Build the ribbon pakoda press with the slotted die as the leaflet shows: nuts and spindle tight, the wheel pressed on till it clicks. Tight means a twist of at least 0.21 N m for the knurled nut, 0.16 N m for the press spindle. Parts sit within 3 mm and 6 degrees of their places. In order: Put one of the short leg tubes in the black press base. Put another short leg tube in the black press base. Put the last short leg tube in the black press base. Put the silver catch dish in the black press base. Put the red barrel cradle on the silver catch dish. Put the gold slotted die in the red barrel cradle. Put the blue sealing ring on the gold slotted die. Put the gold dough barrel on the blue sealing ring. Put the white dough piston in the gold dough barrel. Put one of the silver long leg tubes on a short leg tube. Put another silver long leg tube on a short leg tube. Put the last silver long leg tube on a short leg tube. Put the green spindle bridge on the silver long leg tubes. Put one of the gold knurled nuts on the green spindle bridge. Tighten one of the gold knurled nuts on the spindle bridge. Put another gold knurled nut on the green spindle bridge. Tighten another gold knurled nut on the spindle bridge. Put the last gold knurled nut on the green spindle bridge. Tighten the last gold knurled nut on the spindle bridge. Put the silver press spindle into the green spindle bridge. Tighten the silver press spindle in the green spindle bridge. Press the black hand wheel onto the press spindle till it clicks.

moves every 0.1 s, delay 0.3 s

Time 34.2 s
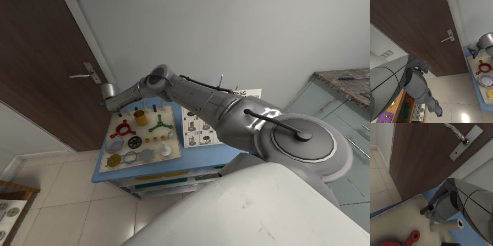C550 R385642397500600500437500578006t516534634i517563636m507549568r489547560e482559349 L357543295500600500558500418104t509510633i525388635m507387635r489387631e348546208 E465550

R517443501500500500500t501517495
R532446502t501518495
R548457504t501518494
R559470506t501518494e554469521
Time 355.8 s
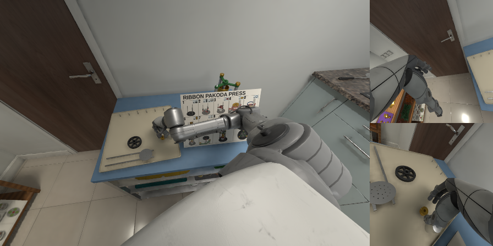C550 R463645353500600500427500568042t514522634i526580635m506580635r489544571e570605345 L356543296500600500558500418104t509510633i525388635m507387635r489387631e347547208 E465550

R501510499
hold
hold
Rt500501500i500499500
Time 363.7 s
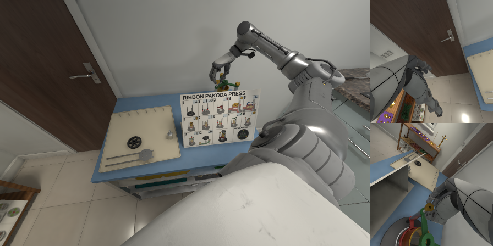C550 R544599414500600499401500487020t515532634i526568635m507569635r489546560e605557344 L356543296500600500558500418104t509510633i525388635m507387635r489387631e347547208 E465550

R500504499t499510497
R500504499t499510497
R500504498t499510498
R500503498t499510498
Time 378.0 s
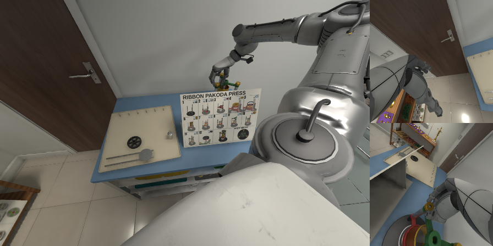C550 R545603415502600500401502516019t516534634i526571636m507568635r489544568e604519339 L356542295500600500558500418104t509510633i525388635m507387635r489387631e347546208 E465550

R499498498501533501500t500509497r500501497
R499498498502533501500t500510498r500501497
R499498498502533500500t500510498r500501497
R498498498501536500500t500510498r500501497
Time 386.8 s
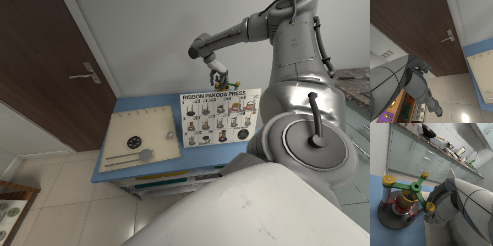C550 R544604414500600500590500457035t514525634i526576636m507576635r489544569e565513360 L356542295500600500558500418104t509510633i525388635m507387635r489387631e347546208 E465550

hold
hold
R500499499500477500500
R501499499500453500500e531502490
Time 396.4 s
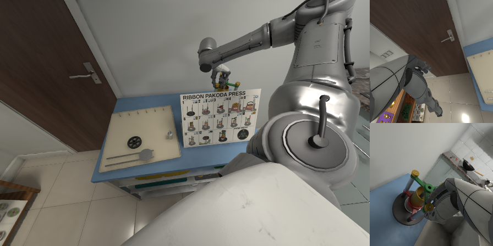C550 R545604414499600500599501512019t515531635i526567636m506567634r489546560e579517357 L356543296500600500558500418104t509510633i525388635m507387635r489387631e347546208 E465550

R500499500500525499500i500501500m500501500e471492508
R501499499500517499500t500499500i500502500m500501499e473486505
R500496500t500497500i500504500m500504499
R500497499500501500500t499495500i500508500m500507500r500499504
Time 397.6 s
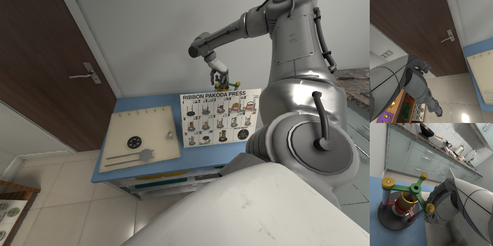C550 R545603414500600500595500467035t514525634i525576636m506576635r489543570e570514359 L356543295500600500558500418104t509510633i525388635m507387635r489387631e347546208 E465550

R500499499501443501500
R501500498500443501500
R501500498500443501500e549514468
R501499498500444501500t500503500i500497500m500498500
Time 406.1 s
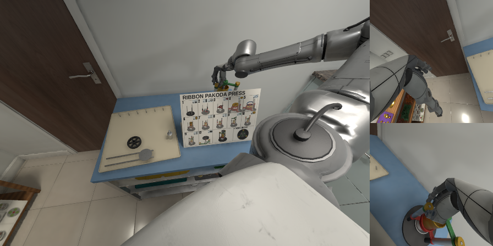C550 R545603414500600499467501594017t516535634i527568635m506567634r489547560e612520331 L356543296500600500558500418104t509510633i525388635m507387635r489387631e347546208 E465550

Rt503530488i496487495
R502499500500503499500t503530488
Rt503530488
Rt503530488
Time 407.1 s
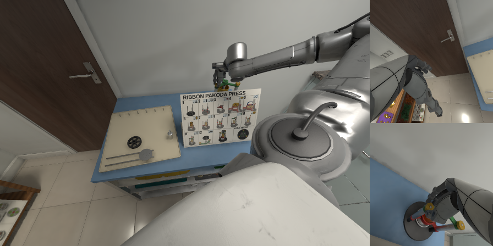C550 R545603414501600500495500600018t516533634i528567635m507569635r489547560e610521334 L356543296500600500558500418104t509510633i525388635m507387635r489387631e347546208 E465550

Rt500499500i500502500m500503500
Rt499494500i499506500m500506500r500499503
Rt499491500i499510499m500508500r500498506
Rt499493500i499507500m500505500r500497507
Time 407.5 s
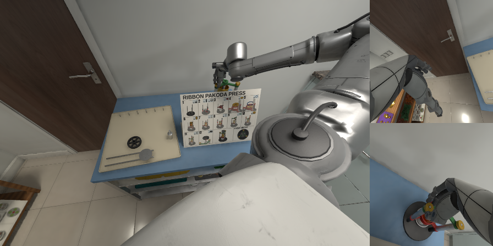C550 R545603414501600500496500600024t515531634i528570635m507571635r489547560e610521334 L356543296500600500558500418104t509510633i525388635m507387635r489387631e347546208 E465550

Rt500497500i499503500r500498507
Rr500499505
R500498499
R500490499r500500502
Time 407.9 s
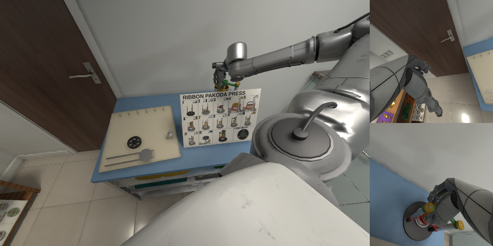C550 R545603414501600500496500600039t514523634i526578635m507578635r489544568e610521334 L356543296500600500558500418104t509510633i525388635m507387635r489387631e347546208 E465550

R499481498
R490474495499499500500
R476473493t500498500i500502500m500502500
R458481489500498500500t499497500i500504500m500504500
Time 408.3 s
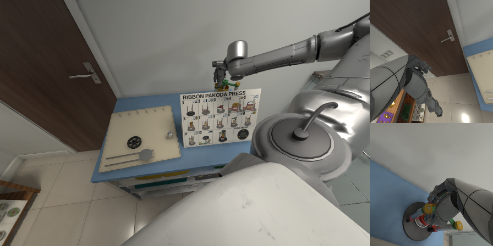C550 R545599414501600500496500600038t514523634i526578635m507578635r489543571e610520332 L356543296500600500558500418104t509510633i525388635m507387635r489387631e347546208 E465550

R444493486500498500500e474497527
R438502484500497500500
R437504484500497500500
R438507482500496500500t500499500
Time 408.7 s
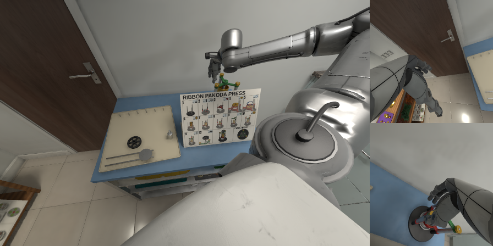C550 R529592410500600500494500600044t514521634i526581635m507581635r489543571e604519339 L356542296500600500558500418104t509510633i525388635m507387635r489387631e347546208 E465550

R438507483500496500500
R438508482500496501500e451503531
R438509481500495501500e449503528
R441512477500495500500e449506525
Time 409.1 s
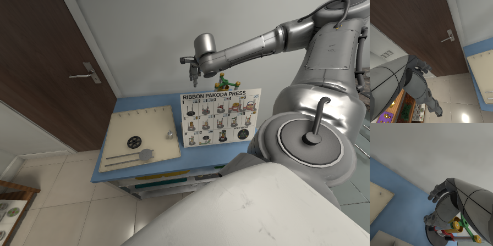C550 R502595404501600500489500599046t514520634i526582635m507582635r489543571e588520352 L356542296500600500558500418104t509510633i525388635m507387635r489387631e347546208 E465550

R447517471500496500500e451510521
R458524462500496501500e459516517
R471530455500495501500e467519513
R488534450500496501500e479522510
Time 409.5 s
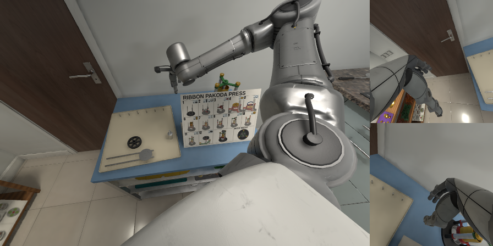C550 R477601394501600500482500598046t514520634i526582635m507582635r489543571e567522363 L356543295500600500558500418104t509510633i525388635m507387635r489387631e348546208 E465550

R503537448500496501500e489525507
R512538450499496500500
R514537453499497500500
R512533461
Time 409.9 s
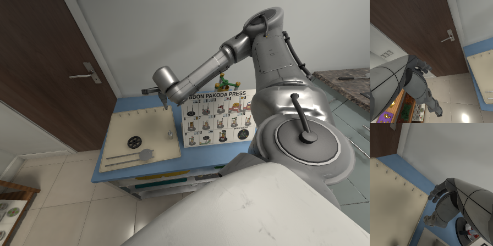C550 R470615374500600500476500597046t514520634i526582635m507582635r489543571e558531367 L356543295500600500558500418104t509510633i525388635m507387635r489387631e348546208 E465550

R509528469499499500500e492526503
R507523480499499500500e494518503
R504517489500499500500
R502509495
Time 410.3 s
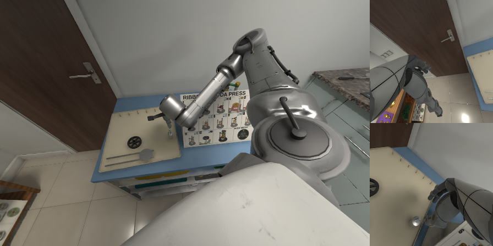C550 R474630357500600500473500596046t514520634i526582635m507582635r489543571e554544369 L356543295500600500558500418104t509510633i525388635m507387635r489387631e347546208 E465550

hold
hold
hold
R501506500
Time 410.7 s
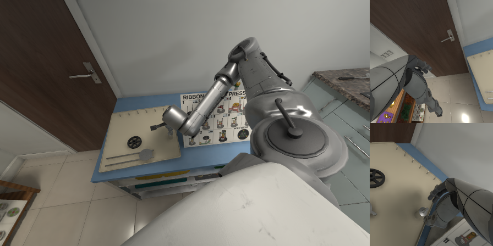C550 R475634354500600500473500596046t514520634i526582635m507582635r489543571e553548369 L356543295500600500558500418104t509510633i525388635m507387635r489387631e347546208 E465550

R501512499500499500500
R501518499
R501520499500499500500
R501518498e495511500
R501514499
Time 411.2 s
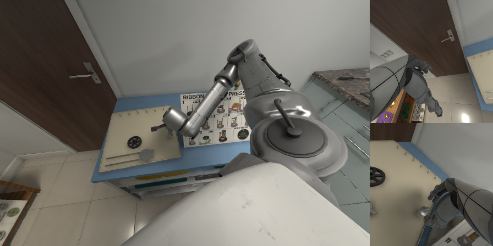C550 R475638354500600500472500596046t514520634i526582635m507582635r489543571e553551369 L356543295500600500558500418104t509510633i525388635m507387635r489387631e347546208 E465550

hold
R501501499
hold
Rt500503500i500497500m500497500
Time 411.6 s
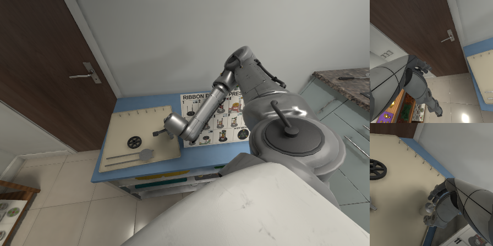C550 R475645354500600499471501596046t514520634i526582635m507582635r489543571e552555369 L356543295500600500558500418104t509510633i525388635m507387635r489387631e347546208 E465550

Rt501504500i500495500m500496500
Rt501504500m500496500
Rt501504500i500496500m500496500
Ri500496500m500496500
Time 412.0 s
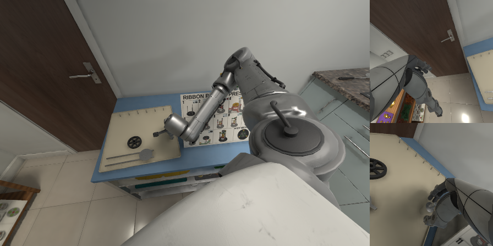C550 R475645354500600500471500596043t514521634i526580635m507581635r489543571e552555369 L356543295500600500558500418104t509510633i525388635m507387635r489387631e347546208 E465550

Rt500503500i500496500m500496500
Rt500503500i500496500m500496500
Rt500503500i500496500m500496500
Rt501503500i500496500m500496500
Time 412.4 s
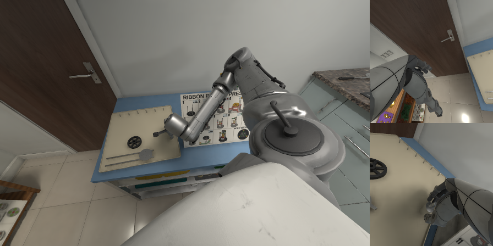C550 R475645353500600500471500596033t514525634i526575635m507575635r489543571e552555369 L356543295500600500558500418104t509510633i525388635m507387635r489387631e347546208 E465550

Rt501503500i500498500m500496500
Rt501503500i500501500m500496500
Rt500499500i499499500m499500500
Rt500503499i499497499m499499499r500500499
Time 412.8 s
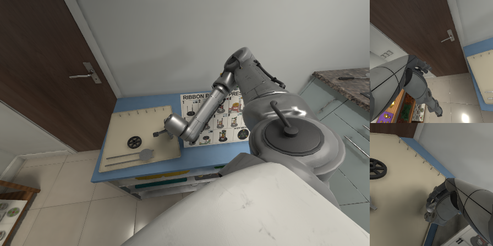C550 R475645354500600500471500596026t515529634i526570635m507570635r489543571e552555369 L356543295500600500558500418104t509510633i525388635m507387635r489387631e347546208 E465550

Rt500508498i499495499m500497498r500500497
Rt500507499i500496499m500497499
Rt500507498r500500497
Rt500507498r500500497
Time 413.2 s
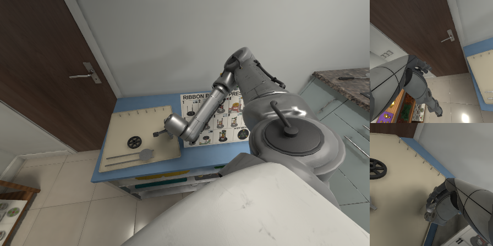C550 R475645354500600500471500596025t515529634i525570635m506570635r489544570e552555369 L356543295500600500558500418104t509510633i525388635m507387635r489387631e347546208 E465550

Rt500508498i499496499m500497499r500500497
Rt500508499i499495499r500500497
R501495500t500508499m500496499r500501497
R501486500t500508498r500501497
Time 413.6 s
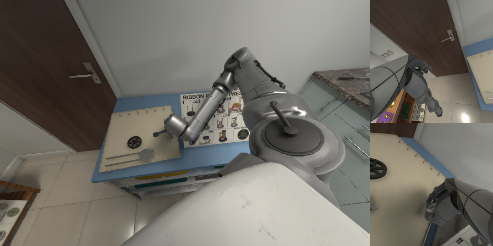C550 R475645354500600500471500596024t515530633i526570635m507569635r489544566e552555369 L356543295500600500558500418104t509510633i525388635m507387635r489387631e347546208 E465550

R500473502500499500500t500508498r500501497
R498462505500498500500t500509498e506470501
R495455513500496500500t500510498i499494499r500501498e510461499
R491451524500492500500t500510497m500496498e517457496
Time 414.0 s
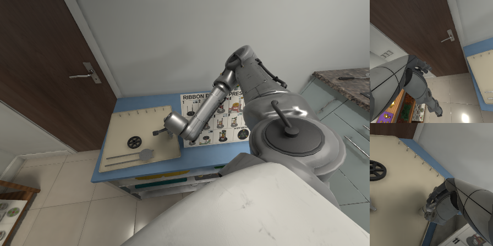C550 R475640354500600500471500596023t515530634i526570635m507569635r489545562e553551369 L356543295500600500558500418104t509510633i525388635m507387635r489387631e347546208 E465550

R489449533500489500500t500511497i499493498m500494498r500502499e519457492
R489448537500487500500t500511497e521457490
R493449539500484500500t500511497e524462487
R501451540500483501500t500511497e529467484
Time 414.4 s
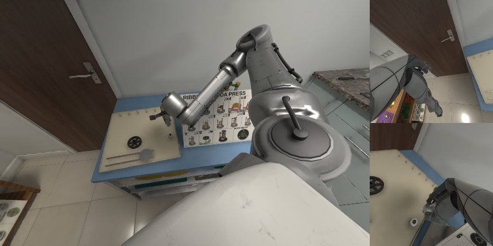C550 R472620364501600500461501592023t515530634i526570636m507569635r489546561e560534367 L356543295500600500558500418104t509510633i525388635m507387635r489387631e347546208 E465550

R515455541501482501500t500511497m500495498
R529462540501481501500t500512498
R542472538500480501500t500512498
R551480534500479500500t500512498
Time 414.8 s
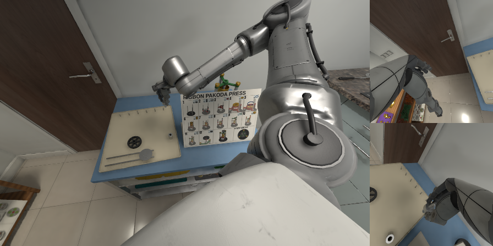C550 R472600381501600500439501579023t515530634i526569635m507568635r489547560e573519360 L356543295500600500558500418104t509510633i525388635m507387635r489387631e348546208 E465550

R556487530501479500500t501512497
R559492527501479500500t501512497
R559493525500479499500t501512497
R559494524500479499500t501512497
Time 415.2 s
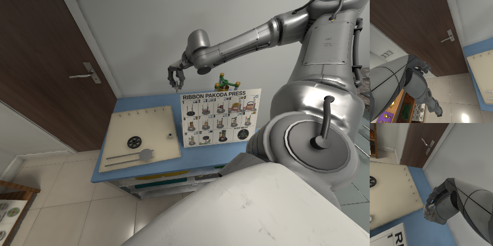C550 R492591396500600500418500557023t515530634i526569635m507568635r489547560e592515348 L356543295500600500558500418104t509510633i525388635m507387635r489387631e347546208 E465550

R558494524500479499500t501512497
R558494524500480499500t501512497e502500498
R558493523499481499500t501512497
R557493523499482499500t501512497
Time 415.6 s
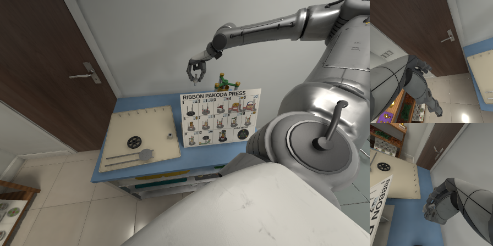C550 R517589407499600501405499530023t515530634i526569635m507568635r489547560e601515341 L356543296500600500558500418104t509510633i525388635m507387635r489387631e347546208 E465550

R557495522499484498500t501512497
R555497522499486498500t501512497
R550501519499489498500t501512497
R539507515499492498500t501512497i499494499
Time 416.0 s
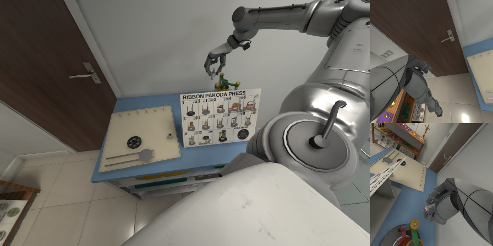C550 R542586418499600501400498505023t515530634i526569635m507568635r489547560e600516341 L356542296500600500558500418104t509510633i525388635m507387635r489387631e347546208 E465550

R526511509499495498500t501512497e483507516
R512515503t501512497
R502512499t501512497
Rt501512497
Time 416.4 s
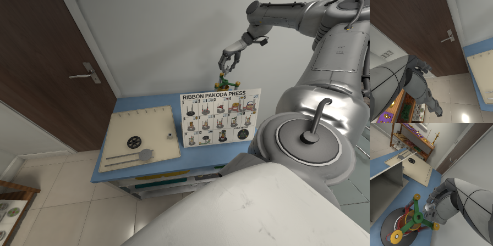C550 R559588426499600501400499493023t515530634i526569636m507568635r489547560e595520347 L356542295500600500558500418104t509510633i525388635m507387635r489387631e347546208 E465550

Rt501512497
Rt501512497
Rt501512497m499496499
Rt501512497
